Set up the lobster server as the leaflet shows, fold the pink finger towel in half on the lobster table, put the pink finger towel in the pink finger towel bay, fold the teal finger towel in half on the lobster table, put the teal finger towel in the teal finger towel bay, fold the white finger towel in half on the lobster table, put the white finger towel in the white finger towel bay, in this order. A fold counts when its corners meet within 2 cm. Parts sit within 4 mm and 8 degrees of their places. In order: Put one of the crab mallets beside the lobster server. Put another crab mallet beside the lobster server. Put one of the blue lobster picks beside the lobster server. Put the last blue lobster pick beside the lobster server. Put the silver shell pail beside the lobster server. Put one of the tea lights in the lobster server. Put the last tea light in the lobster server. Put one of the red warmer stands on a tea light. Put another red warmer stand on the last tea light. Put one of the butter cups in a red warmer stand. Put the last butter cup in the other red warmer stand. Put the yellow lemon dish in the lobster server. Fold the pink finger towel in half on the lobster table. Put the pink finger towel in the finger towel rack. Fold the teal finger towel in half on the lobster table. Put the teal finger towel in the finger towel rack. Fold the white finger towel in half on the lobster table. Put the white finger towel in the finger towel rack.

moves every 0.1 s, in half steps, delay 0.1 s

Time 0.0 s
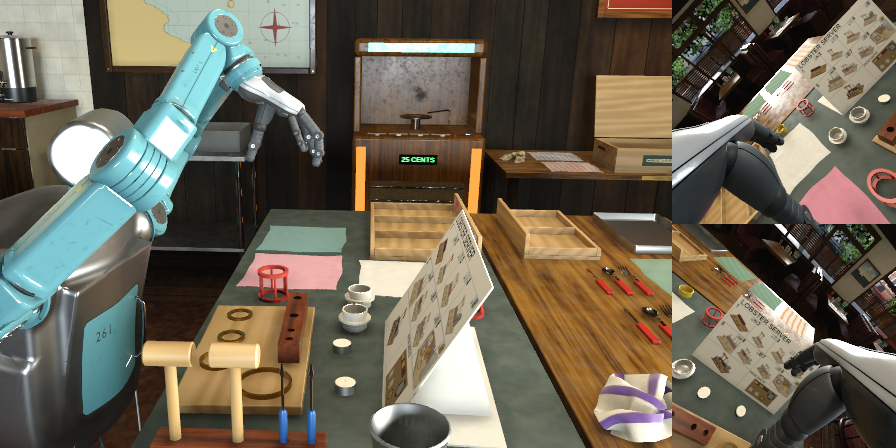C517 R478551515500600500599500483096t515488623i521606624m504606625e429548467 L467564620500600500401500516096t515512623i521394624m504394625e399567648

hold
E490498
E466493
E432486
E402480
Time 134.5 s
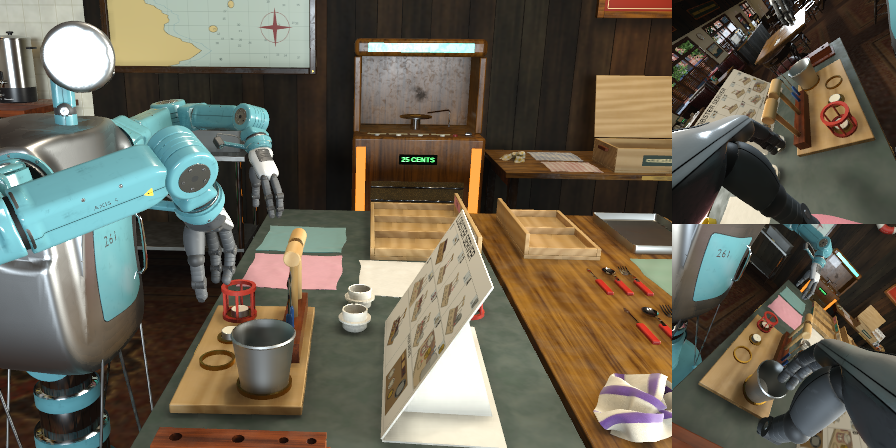C517 R456586457500600500518500598050t516514625i521580626m504579625e395556400 L460596609500600499447501585095t515508624i521399625m504398625e389556669

L512484544502486501500
L507492523
hold
L501500503500498500500
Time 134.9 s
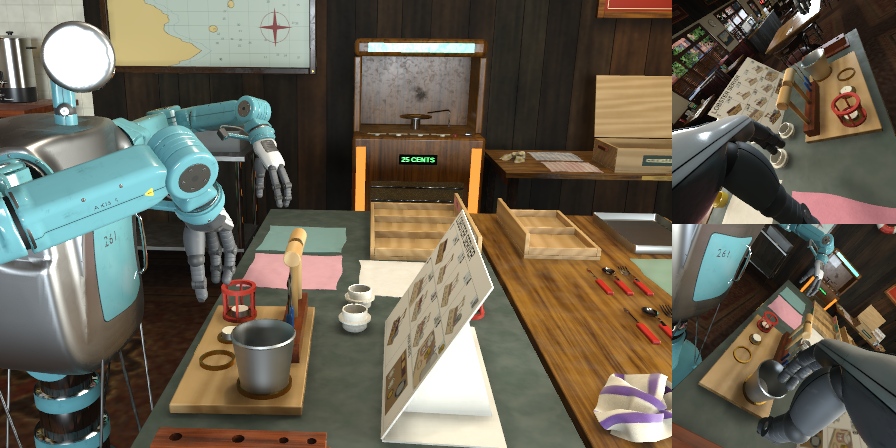C517 R456586457500600500518500598050t516514625i521580626m504579625e395556400 L461594615500600500442501582095t515508624i521399625m504398625e387558669

hold
L500500500
hold
L500500500
L501500504502496501500
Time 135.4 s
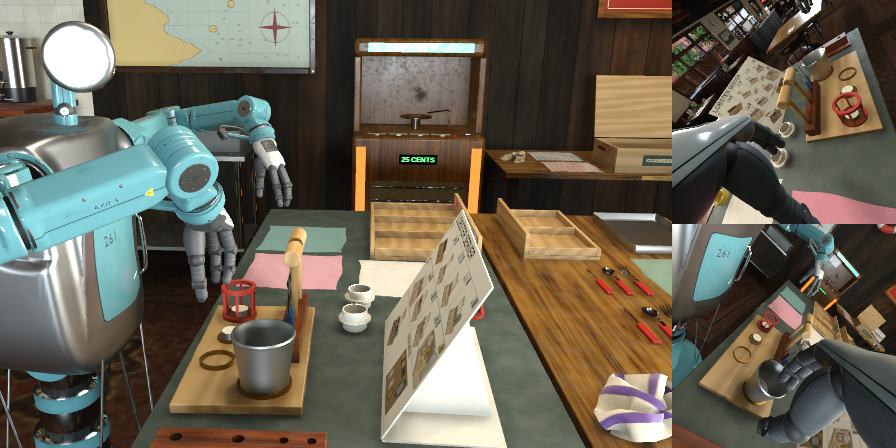C517 R456586457500600500518500598050t516514625i521580626m504579625e395556400 L461594615500600499442501581095t515508624i521399625m504398625e387559669

L501500509501492503500
L501502509502488505500
L500502511502486505500
L502502513502482505500
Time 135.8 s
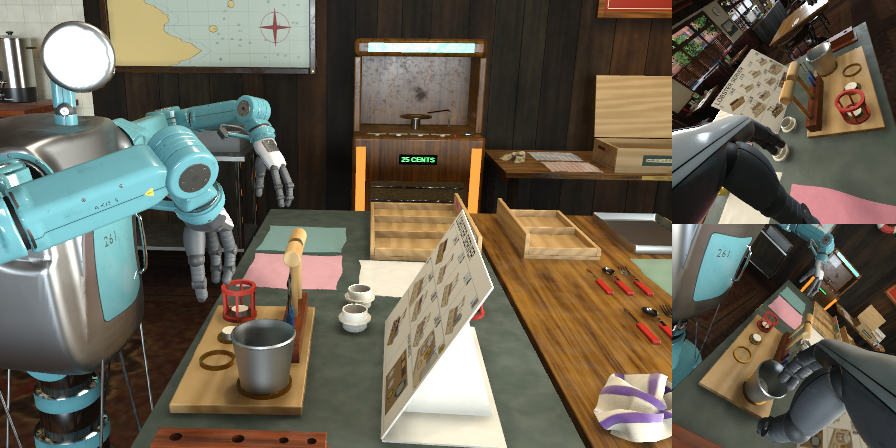C517 R456586457500600500518500598050t516514625i521580626m504579625e395556400 L461594617497600501435498576095t515508624i521399625m504398625e387559669

L503502516502480505500
L505502517504478506500
L507502515502474505500e500504500
L507502515502472505500e500504500
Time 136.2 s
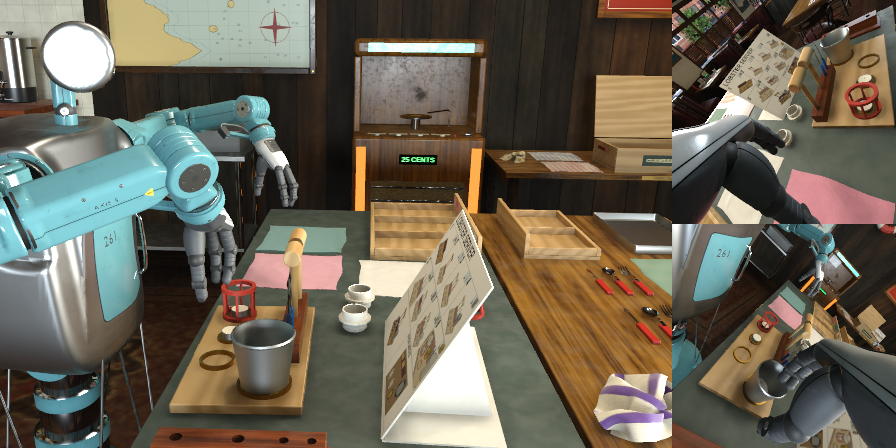C517 R456587457500600500518500598050t516514625i521580626m504579625e395556400 L462595621493600502424493564095t515508624i521399625m504398625e387560669

L509502516502472505500e500500500
L511500517503470503500e502494501
L512498515503468503500e503490499
L512496513504468501500e504484499
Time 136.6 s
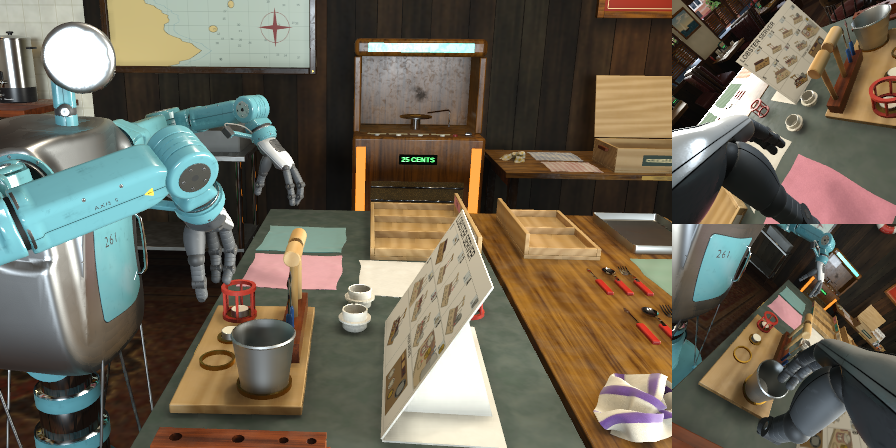C517 R456586457500600500518500598050t516514625i521580626m504579625e395556400 L464595624489599502411490545095t515508624i521399625m504398625e387559669

L515496512502468501500
L518494510503468499500
L519492511503468499500
L520490509501468496500
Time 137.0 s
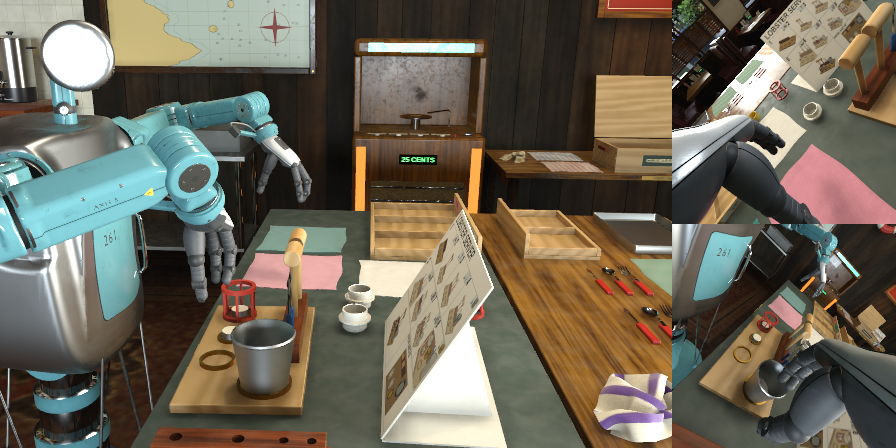C517 R456587457500600499518501598050t516514625i521580626m504579625e395556400 L468594626489599501403489523095t515508624i521399625m504398625e388555669

L520488509502470494500e503452492
L519486507502472494500e494408485
L518482508503472492500
L516486508500474494500
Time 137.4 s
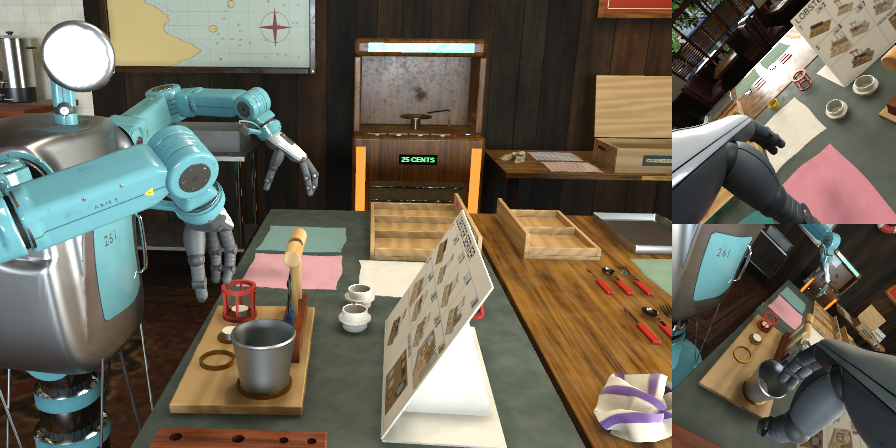C517 R456587457500600500518500598050t516514625i521580626m504579625e395556400 L472591628493600500400493501095t515508624i521399625m504398625e388541666

L516488508500478494500
L514486507500482494500
L511486504500484494500
L509488503502486494500
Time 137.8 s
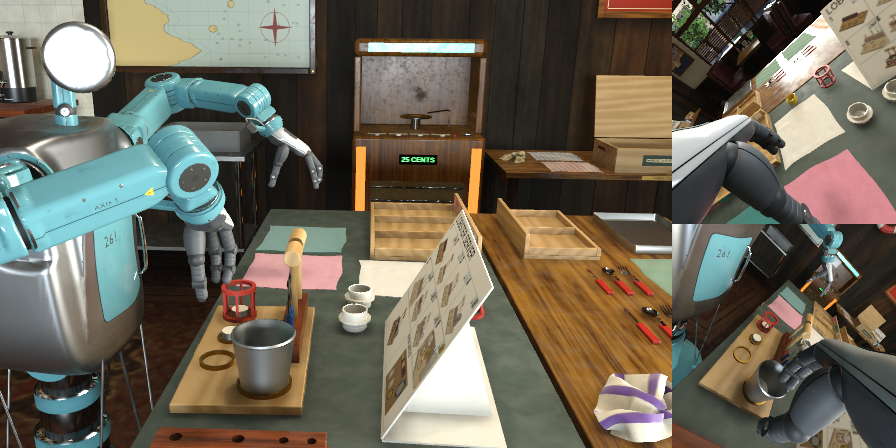C517 R456586457500600500518500598050t516514625i521580626m504579625e395556400 L476588629498600499401498487095t515508624i521399625m504398625e389537665

L508492503501490496500
L506496502501494496500
hold
hold
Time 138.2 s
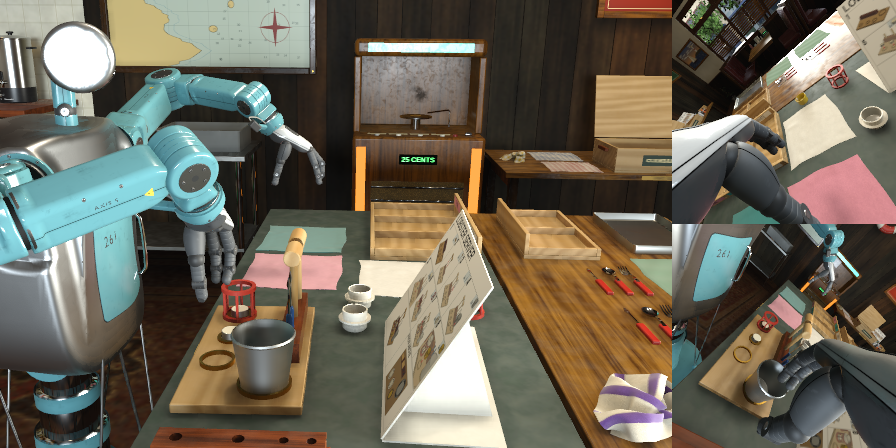C517 R456586457500600500518500598050t516514625i521580626m504579625e395556400 L477587630500600500402500482095t515508624i521399625m504398625e390535664

hold
B499505493
B498513482
L499500504 B497523470
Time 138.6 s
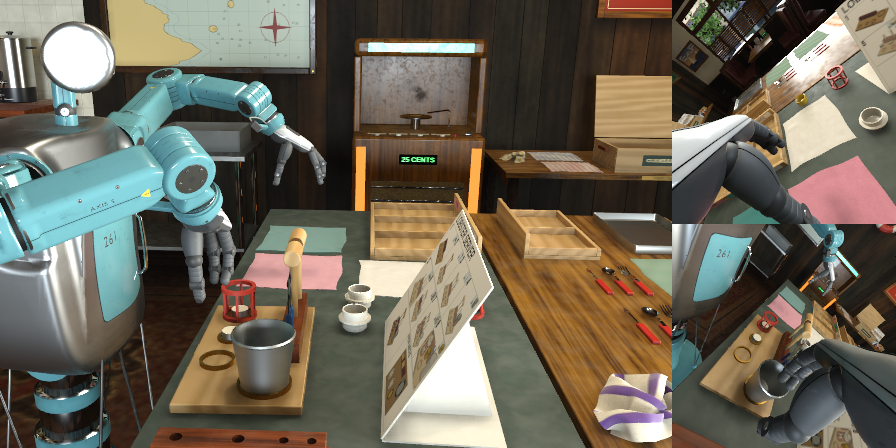C517 R453587457500600500521500598050t516514625i521580626m504579625e391556402 L479586629500600501401500484095t515508624i521399625m504398625e393535666

B496532459
B495539448
B494545440
B494550434
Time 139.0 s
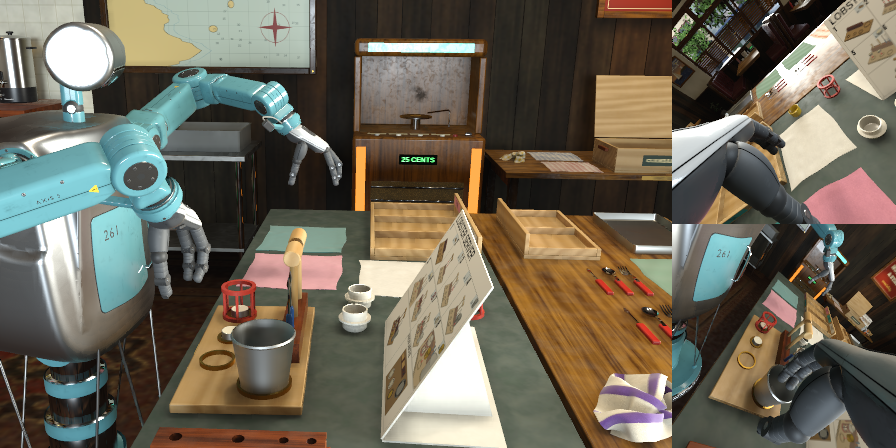C517 R439587461500600500536500593050t516514625i521580626m504579625e369556416 L491586627500600500400500500095t515508624i521399625m504398625e412535677

B494553429
B494555426
B494555426
B494553429
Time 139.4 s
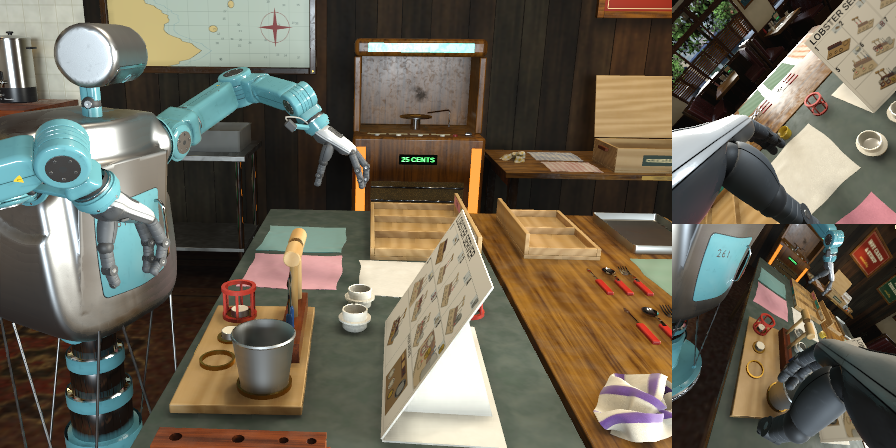C517 R419586471500600500556500583050t516514625i521580626m504579625e341556442 L507587621500600500403500523095t515508624i521399625m504398625e441535687

B495550433
B495546439
B495540446
B496532456
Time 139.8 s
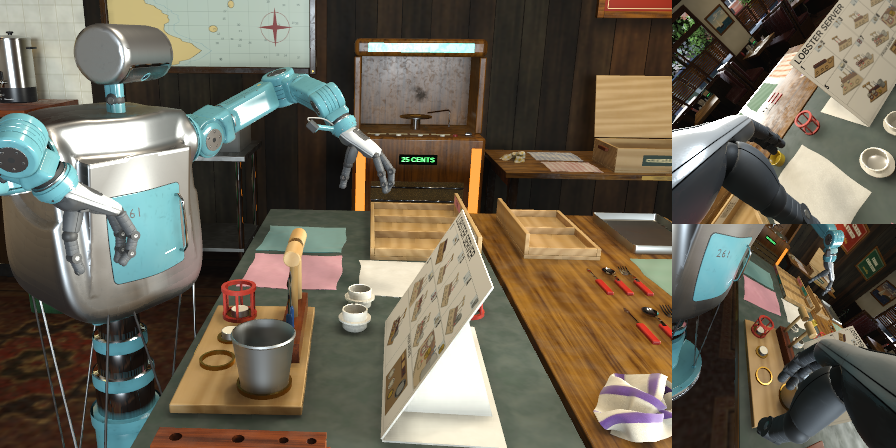C517 R405586482500600499571500570050t516514625i521580626m504579625e322556469 L520587612500600500409500541095t515508624i521399625m504398625e468535689

B497524467
B498515479
B499506491
hold
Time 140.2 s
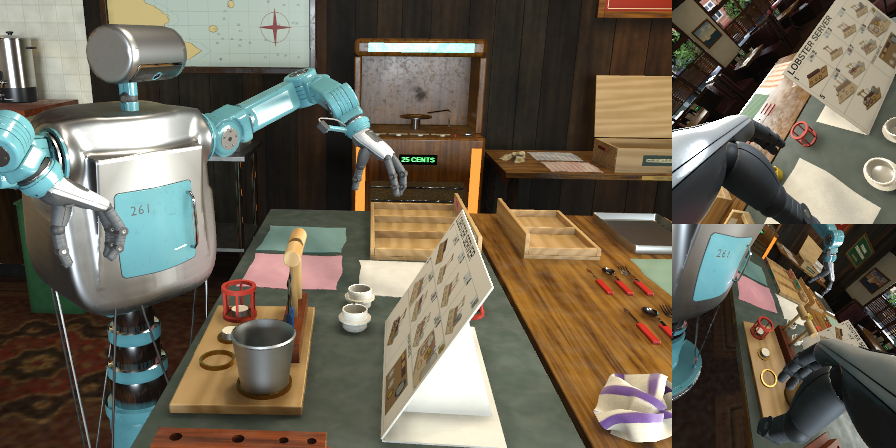C517 R400586487500600499576501565050t516514625i521580626m504579625e317556480 L525587608500600500412500547095t515508624i521399625m504398625e478535689

hold
hold
hold
hold
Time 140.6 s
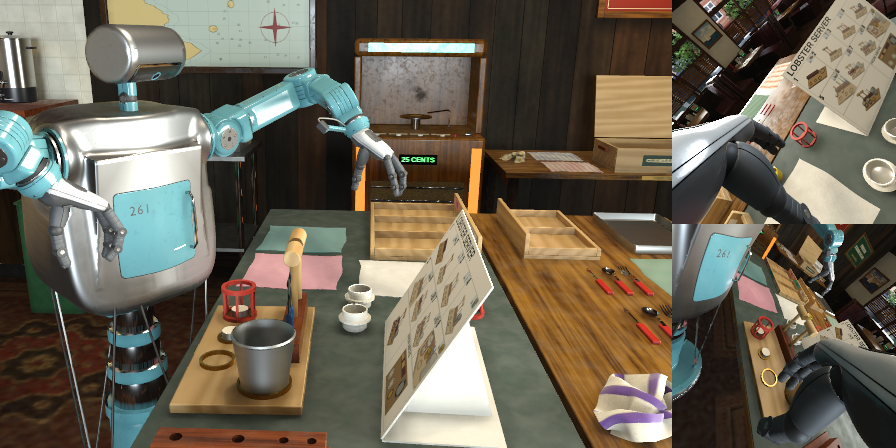C517 R400586486500600500576500565050t516514625i521580626m504579625e317556479 L524587608500600500412500547095t515508624i521399625m504398625e478535689

L503500501
L509498507498496501500
L521498516496492499500
L532498525493490498500e495524517
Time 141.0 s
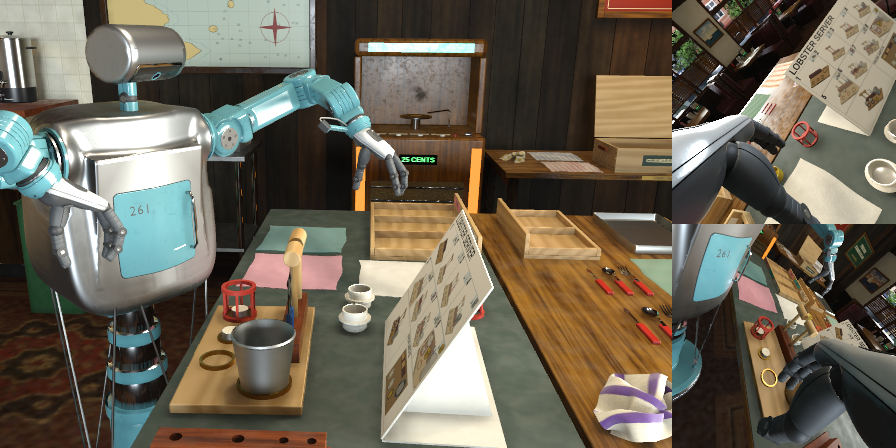C517 R400586486500600500576500565050t516514625i521580626m504579625e317556479 L527586610501600499411501545095t515508624i521399625m504398625e478537690

L541500532491486499500e495528517
L548504540490484501500e494534519
L552510545488482502500e496544518
L556518546488480502500e501554515
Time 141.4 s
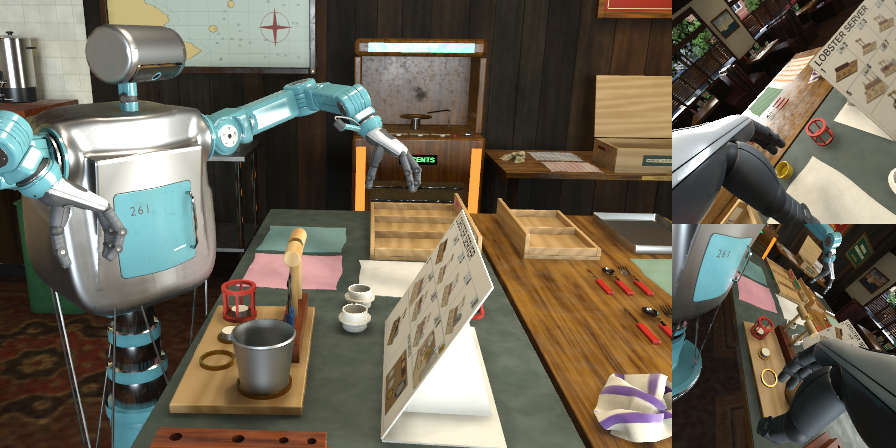C517 R400587486500600500576500565050t516514625i521580626m504579625e317556479 L536587617500600491406504534095t515508624i521399625m504398625e477545694

L558528543487480505500e505562509
L555540536487484507500e508566504
L553548524488486508500
L550554510490488508500e521566482
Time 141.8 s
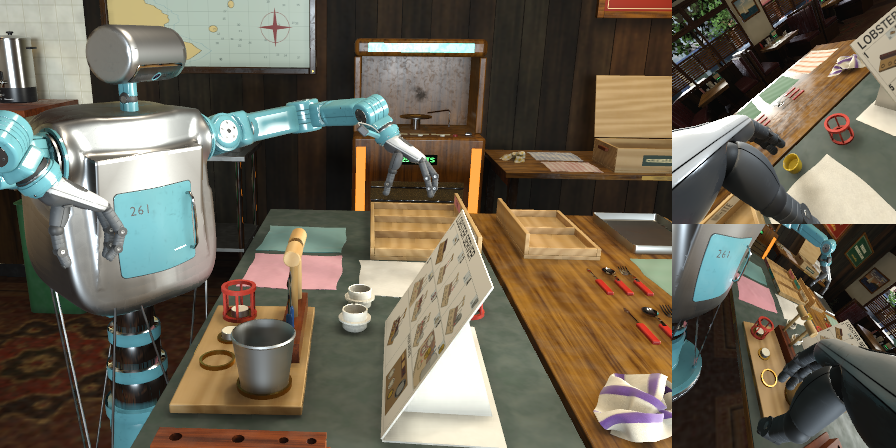C517 R400586486500600500576500565050t516514625i521580626m504579625e317556479 L548595624497598481402502522095t515508624i521399625m504398625e479559695

L547560494493492509500e527560469
L544558474496498508500e533558456
L539556454498502507500e538552444
L534548441501504504500e539540437
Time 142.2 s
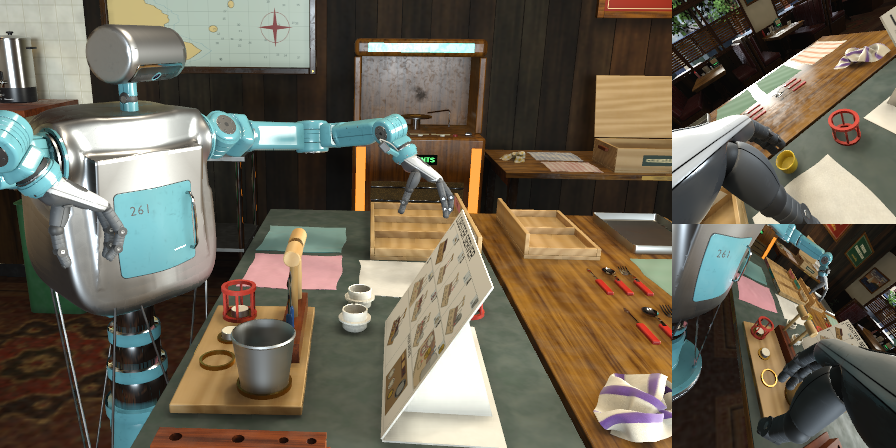C517 R400586486500600500576500565050t516514625i521580626m504579625e317556479 L557607620491597477402495520095t515508624i521399625m504398625e485572686

L531536432505508502500e539526431
L528524424508510499500e540512427
L525510421509512497500e537500425
L522498424511512494500e532492429
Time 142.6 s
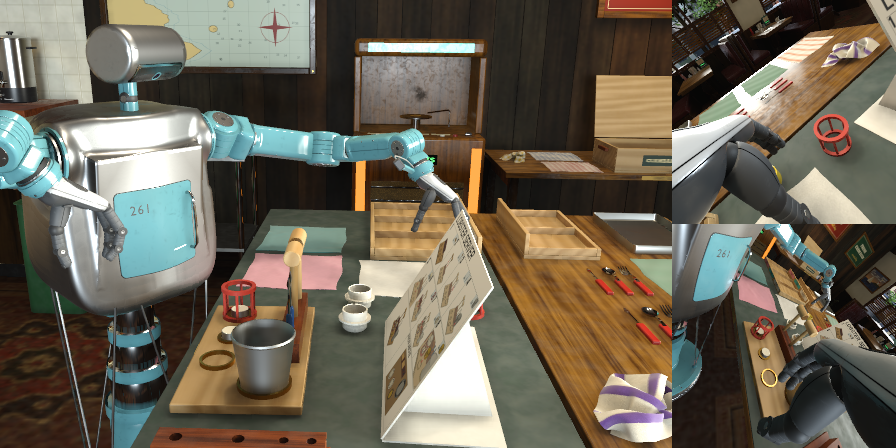C517 R400587486500600500576501565050t516514625i521580626m504579625e317556479 L563613604489598483404493526095t515508624i521399625m504398625e494575670

L520488431514512491500e527484433
L521480440513510489500e524478436
L520474448513508489500e517474445
L514472457513506489500e513474453
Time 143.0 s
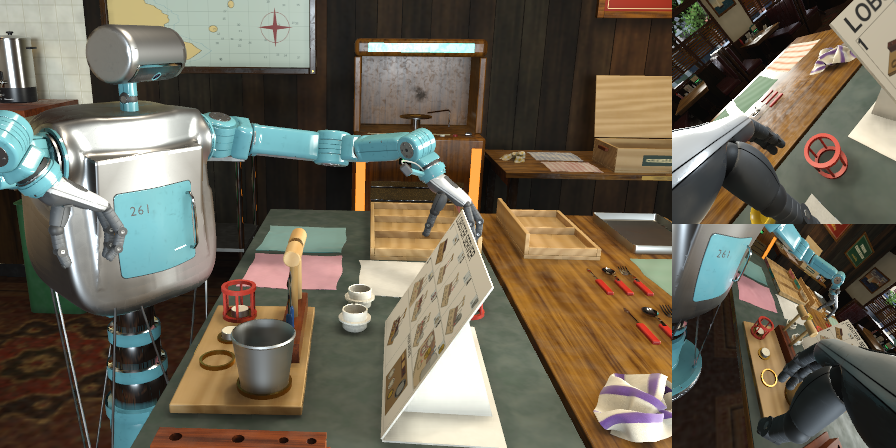C517 R400586486500600500576501565050t516514625i521580626m504579625e317556479 L568609591494600493406497533095t515508624i521399625m504398625e499571656

L511474466511506490500e510476462
L510478475508504493500e506480470
L507484485504504494500
L504492492
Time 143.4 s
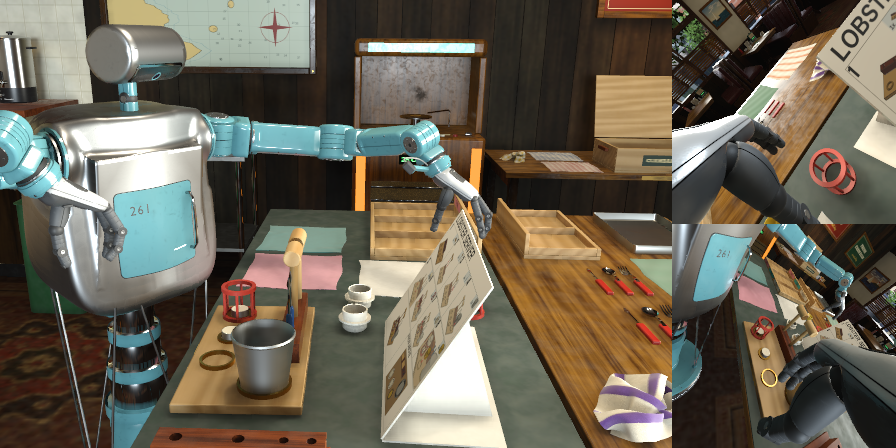C517 R400586486500600500576500565050t516514625i521580626m504579625e317556479 L570604586500600500407500537095t515508624i521399625m504398625e500567650

hold
hold
hold
L502506495t500501500i500498500m500498500
L506512492
